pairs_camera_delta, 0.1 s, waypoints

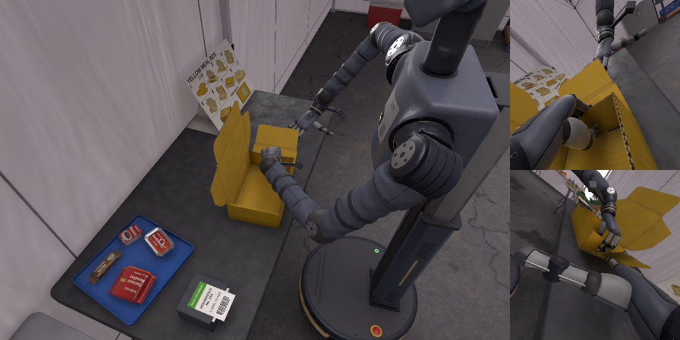R 210 -125 1445, -16 78 61, -72 33 -61, 96, tips 123 4 34, 27 145 95, 5 156 100, -18 145 97, -38 123 85. L 85 -22 1332, 7 44 90, -7 90 -43, 0, tips 14 -46 120, 26 -58 127, 4 -59 130, -11 -58 122, -26 -67 110. Base. Camera 1759, -3 -68 -73

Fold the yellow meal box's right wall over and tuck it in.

R: position x=-17 y=-11 z=-9 rotation rx=-0.9 ry=-4.2 rz=-4.3 thumb thumb_x=+0 thumb_y=+0 thumb_z=+0 index index_x=+4 index_y=-3 index_z=+3 middle middle_x=+0 middle_y=-3 middle_z=+2 ring ring_x=+0 ring_y=+1 ring_z=-1 | L: position x=+1 y=+4 z=+2 rotation rx=+0.5 ry=+0.1 rz=+0.1 thumb thumb_x=+2 thumb_y=-12 thumb_z=-5 index index_x=-2 index_y=+5 index_z=-2 middle middle_x=+1 middle_y=+8 middle_z=-4 ring ring_x=+0 ring_y=+1 ring_z=+0 little little_x=+0 little_y=+1 little_z=+0 | base forward=+0 left=+0 turn_left=+0.0
